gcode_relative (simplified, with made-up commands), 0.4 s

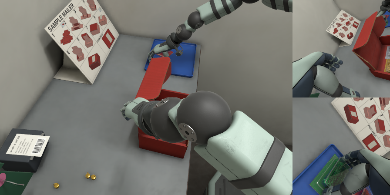R 622 -362 783, 0 0 -100, 100 -3 0, 69, tips 13 -1 104, 18 81 105, 3 82 105, -11 81 102. L 571 209 1052, -4 -19 -98, -79 60 -9, 70, tips 12 2 105, 18 -80 105, 3 -81 105, -11 -81 102. Base. Camera 508 538 1504, 13 -67 -73, -98 -21 2

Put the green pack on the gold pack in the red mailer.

T1 G91 G1 X0.1 Y0.8 Z13.9 A0.0 B0.0 C0.0 S54.3
